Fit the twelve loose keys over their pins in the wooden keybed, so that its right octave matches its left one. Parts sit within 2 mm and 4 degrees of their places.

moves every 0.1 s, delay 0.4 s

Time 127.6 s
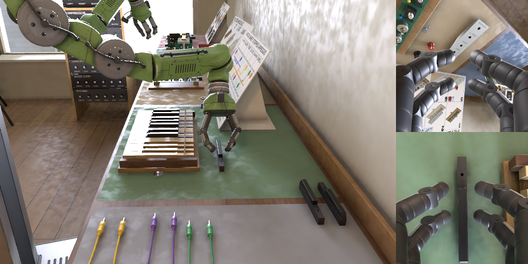C525 R514611468502584447400501497025t518480647i518521646m482521647r482479647e445547468 L443560646518585550433474570015t519516646i518484646m482484646r482515646e390549564

Rt500506500i500496500m500495500r500506500
Rt500506500i500495500m500495500r500506500
Rt500506500m500499500r500501500
Ri500495500r500501499
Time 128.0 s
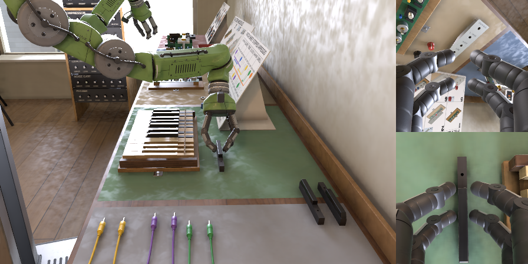C525 R514611468502584447400501497012t518488647i518516646m482514647r482487647e445547468 L443560646518585550433474570015t519516646i518484646m482484646r482515646e390549564

Ri500495500m500500499
R499497499i500495500r500501499
R500492499i500495500
R500483499t500504498i500495498m500494498r500506498
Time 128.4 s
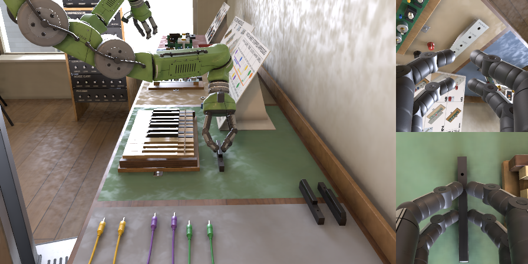C525 R514611468502584447400501497000t518495647i518511646m482513647r482488648e445547468 L443560646518585550433474570015t519516646i518484646m482484646r482515646e390549564

R499473499t500514492i500482490m500480491r500520490
R499475499t500524485i500468478m500466480r500534479
R499486499t500530479i500460469m500458470r500542469
hold
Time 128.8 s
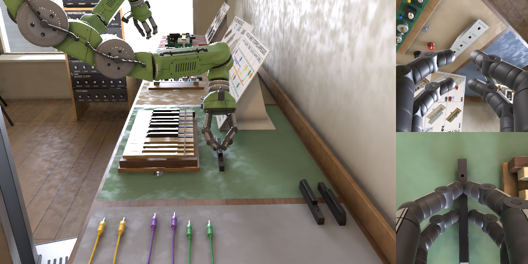C525 R514607468503585447400501497000t518495647i518508647m482514647r482489647e444547468 L443560646518585550433474570015t519516646i518484646m482484646r482515646e390549564

Rm500459471
hold
R498491499500499500500
R495477498500496500500
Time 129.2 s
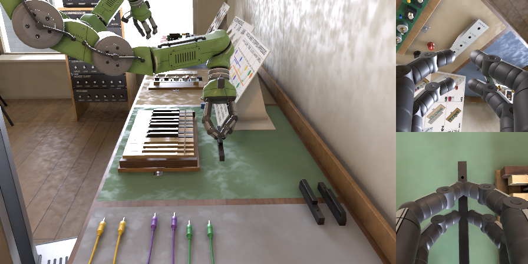C525 R514601468503585447400501497000t519497646i518507646m482511646r482491646e444545468 L443560646518585550433474570015t519516646i518484646m482484646r482515646e390549564

R489471496499488500500
R481475493499477500500
R474484492498470500500
R471492491498467500500
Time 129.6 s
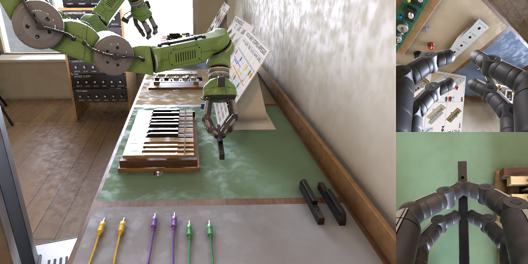C525 R514597468504585447400501495000t519497646i518507646m482511646r482491646e443545467 L443560646518585550433474570015t519516646i518484646m482484646r482515646e390549564

R471498492497466500500
R473500492498466499500
R473501492498466499500
R472501492498467499500
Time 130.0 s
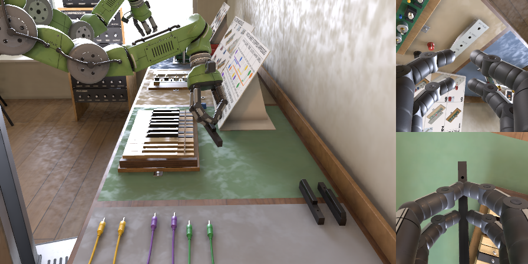C525 R505589466525584451409502458000t519497646i518507646m482511646r482491646e424551459 L443560646518585550433474570015t519516646i518484646m482484646r482515646e390549564

R471500492499467499500
R471500492499467498500
R472501492500467498500
R472502493500466498500
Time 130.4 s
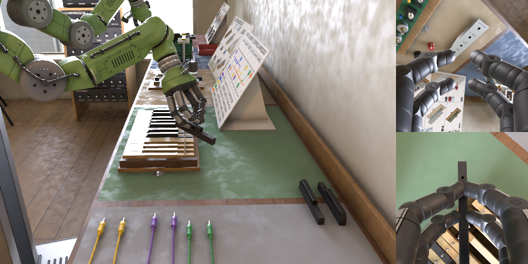C525 R495589464546582466440501420000t519497646i518507646m482511646r482491646e402556446 L443560646518585550433474570015t519516646i518484646m482484646r482515646e390549564

R477508495500472498500
R484517496500482499500
R492519497500491499500
R496511498500496500500
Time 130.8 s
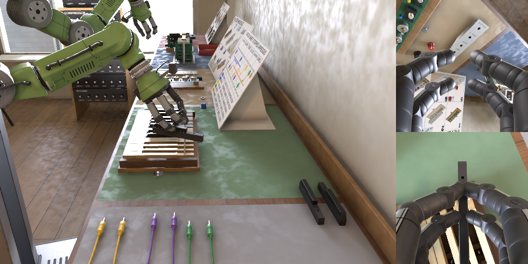C525 R484590462558581492485501401000t519497646i518507646m482511646r482491646e379555434 L443560646518585550433474570015t519516646i518484646m482484646r482515646e391549564

hold
hold
hold
R500502499
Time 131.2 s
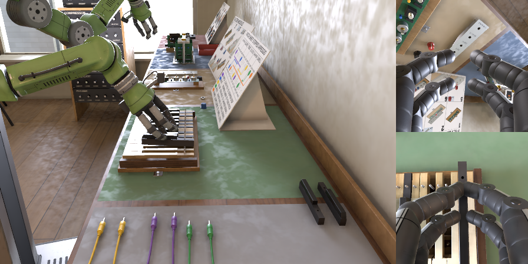C525 R480596462560580502503501400000t519497646i518507646m482511646r482491646e369553433 L443560646518585550433474570015t519516646i518484646m482484646r482515646e391549564

R500504498501500499500
R500506498
R499506499
R499504501
R499502502
